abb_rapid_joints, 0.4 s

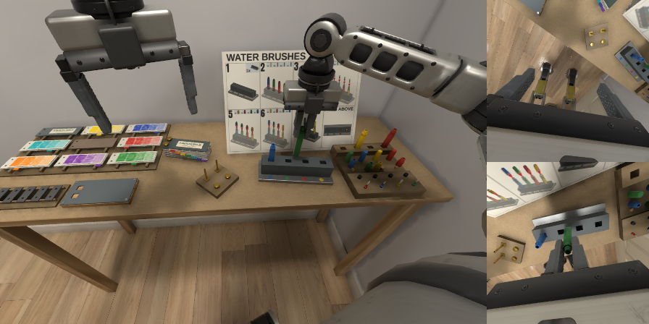R joints 78 66 -70 103 87 -101 64, 428 -334 146, 0 -1 -100, -46 -89 1, 15. L joints 109 10 -80 85 107 -104 79, 403 -15 292, 0 0 -100, 0 -100 0, 110. Torso joints 372. Camera 114 -33 447, 65 -29 -71, -41 -91 0
T_ROB_R: MoveAbsJ [78.1,65.6,-69.5,103.2,87.2,-100.7,63.7], vmax, fine, tool0;
T_ROB_R: g_MoveTo 14.7;
T_ROB_L: MoveAbsJ [108.5,9.7,-79.8,84.5,107.5,-104.5,78.8], vmax, fine, tool0;
T_ROB_L: g_MoveTo 110.0;
Set_torso [371.7];

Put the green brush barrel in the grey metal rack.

T_ROB_R: MoveAbsJ [77.8,63.3,-69.3,104.7,87.1,-100.6,68.1], vmax, fine, tool0;
T_ROB_R: g_MoveTo 0.0;
